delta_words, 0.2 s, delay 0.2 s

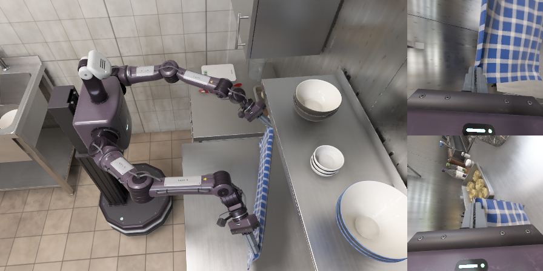R 168 1068 265, 40 44 -81, -60 79 14, 2. L 302 1072 842, 76 45 -47, -46 88 11, 2. Camera 2172, -1 81 59, 100 2 0

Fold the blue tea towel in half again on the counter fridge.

R right 0 tipaway 0 close 2 L right 0 tipaway 0 open 3
